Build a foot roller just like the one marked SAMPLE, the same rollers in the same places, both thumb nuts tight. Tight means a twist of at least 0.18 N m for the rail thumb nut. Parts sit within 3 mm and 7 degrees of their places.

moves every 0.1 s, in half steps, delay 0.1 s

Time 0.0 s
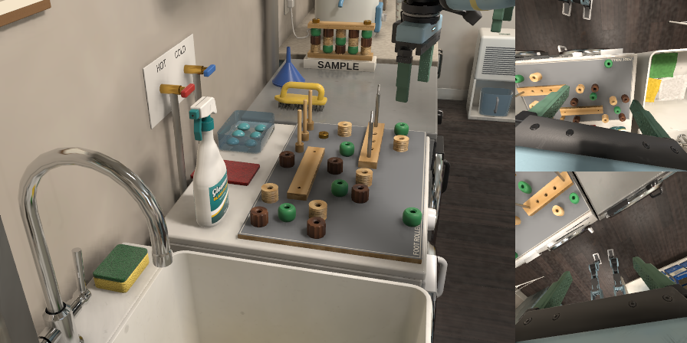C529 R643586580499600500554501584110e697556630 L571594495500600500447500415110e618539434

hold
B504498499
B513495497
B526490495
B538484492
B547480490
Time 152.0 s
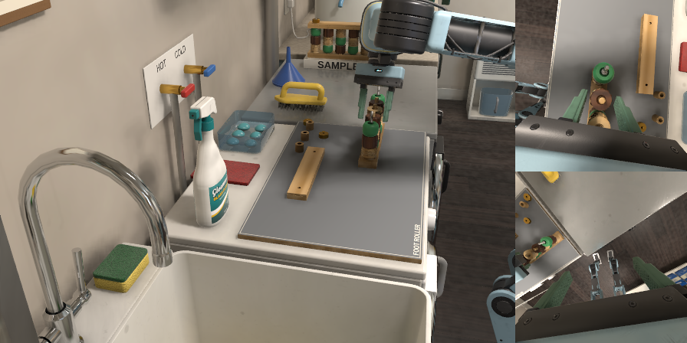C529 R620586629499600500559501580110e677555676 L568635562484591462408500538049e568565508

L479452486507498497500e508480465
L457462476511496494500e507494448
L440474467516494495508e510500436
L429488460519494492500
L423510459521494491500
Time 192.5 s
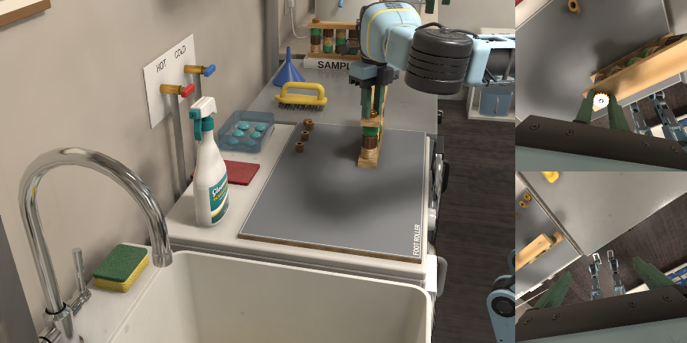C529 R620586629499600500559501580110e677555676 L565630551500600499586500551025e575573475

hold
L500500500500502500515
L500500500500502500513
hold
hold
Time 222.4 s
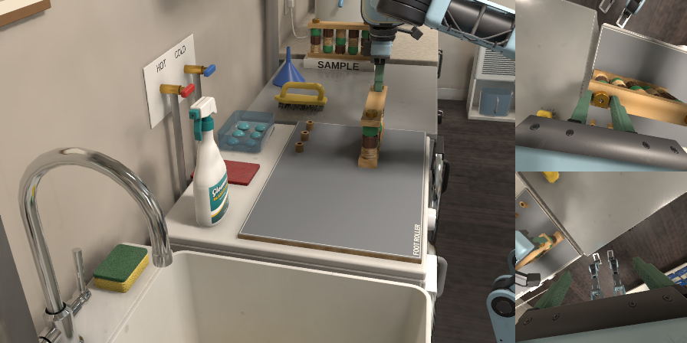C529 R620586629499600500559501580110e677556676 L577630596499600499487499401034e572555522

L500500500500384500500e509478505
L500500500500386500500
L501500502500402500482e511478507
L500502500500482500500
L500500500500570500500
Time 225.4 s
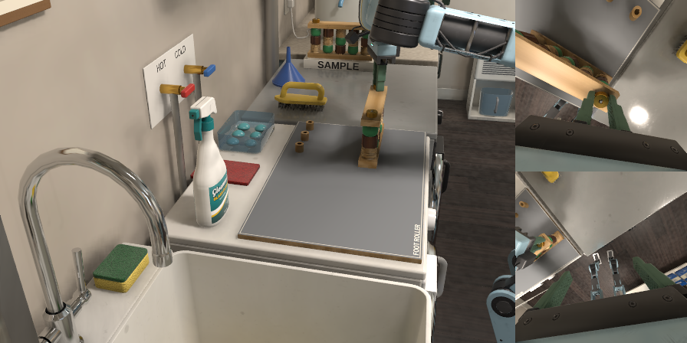C529 R620586629499600500559501580110e677556676 L577630596499600499509501600024e568567520

L500500500500574500500
L500500500500572500500
L502500499500568500500e499506498
L502500499500554500500
L500500500500536500500
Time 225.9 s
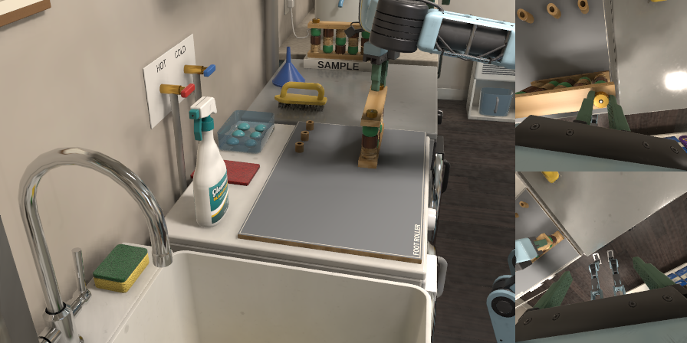C529 R620586629499600500559501580110e677555676 L577630596499600499568501573024e568568520

L500500500500526500500
L500500500500524500500
L500500500500526500500
L500500500500492500500
hold
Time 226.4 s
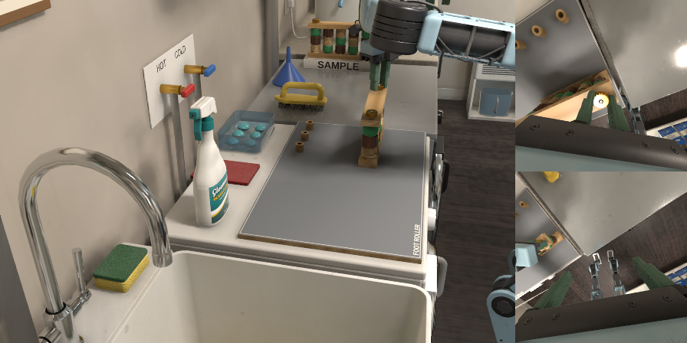C529 R620586629499600500559501580110e677555676 L577630596499600500582501557024e568569520

hold
hold
hold
L500500500500498500515
L500500500500498500514
hold
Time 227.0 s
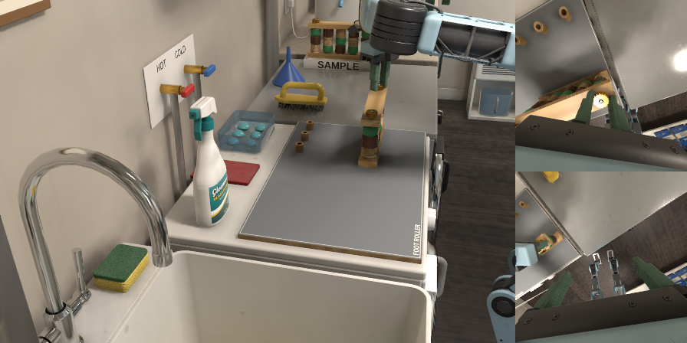C529 R620586629499600500559501580110e677555676 L577630596499600500578501562038e568569520

L500500500500500500500
L500494500
L503476500
L513460497
L535448490e506468495
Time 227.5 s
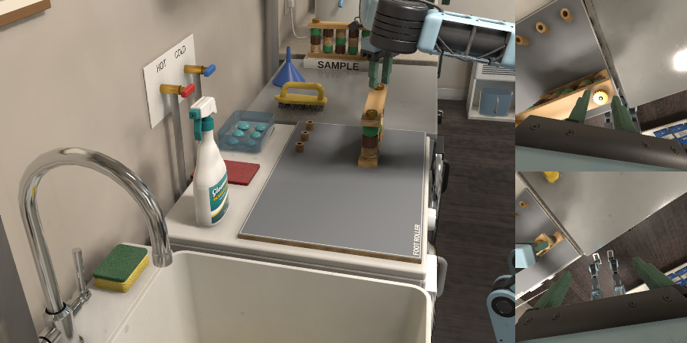C529 R620586629499600500559501580110e677555676 L578625596499600500578501562038e568567519

L556448483500500500522e507464489
L578460478e506470495
L586476476e507480502
L584482476499500498500e507480505
L569486480e508482509
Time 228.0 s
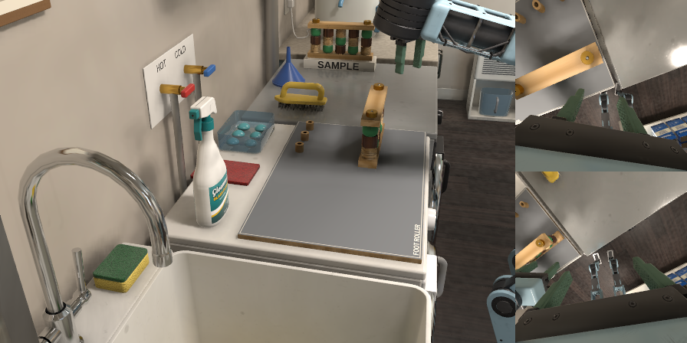C529 R620586629499600500559501580110e677555676 L598616590499600500578501562060e570560518

L551488487
L531496490
L513496497
hold
hold
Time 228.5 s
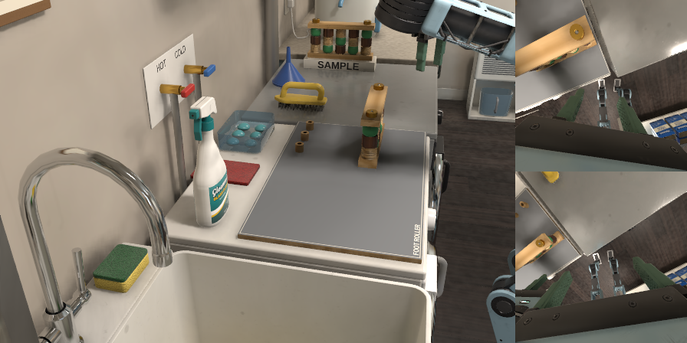C529 R620586629499600500559501580110e676556676 L606614588499600500578501562060e571558519

hold
hold
hold
hold
hold
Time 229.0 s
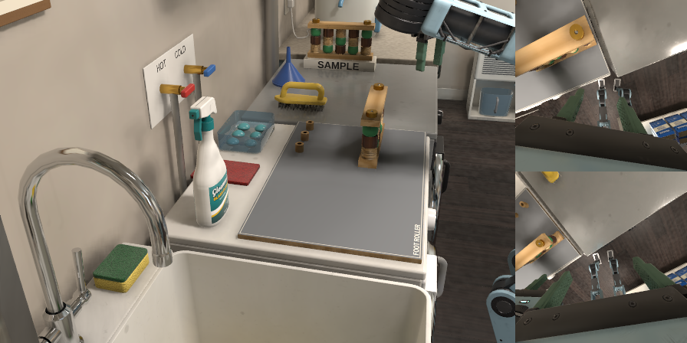C529 R620586629499600500559501580110e676556676 L606614588499600500578501562060e571558519

hold
hold
hold
hold
hold
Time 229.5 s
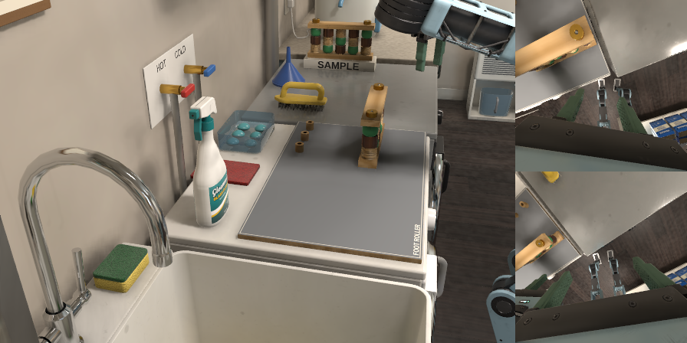C529 R620586629499600500559501580110e676556676 L606614588499600500578501562060e571558519

done
